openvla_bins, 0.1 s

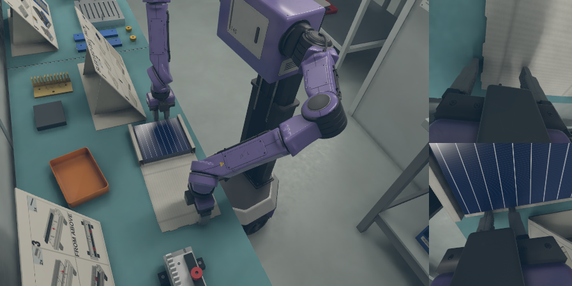R -205 -93 1329, -10 66 75, -92 22 -31, 29. L -51 206 1078, -12 60 79, -36 -77 53, 79. Base. Camera 1820, 10 -65 -75

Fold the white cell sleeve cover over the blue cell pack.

128 128 128 128 128 128 81 128 129 130 128 128 128 214 128 128 128
